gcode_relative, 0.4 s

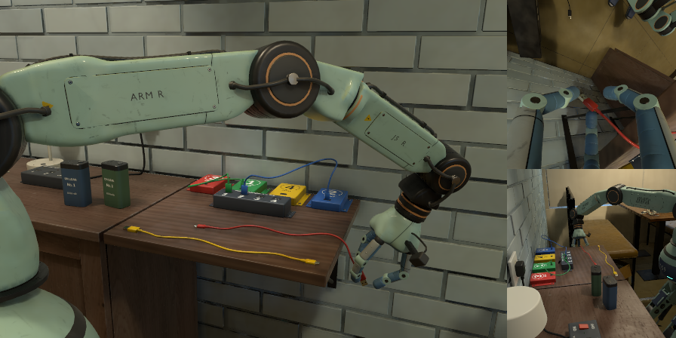R 382 -451 743, 6 43 -90, 11 89 43, 39, tips 0 -27 147, 23 14 147, -24 14 147. Base. Camera -418 -411 1159, 94 22 -26, 23 -97 1

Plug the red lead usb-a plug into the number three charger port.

G91 G1 X7.7 Y2.3 Z-3.2 A-10.3 B1.2 C2.0 S38.9
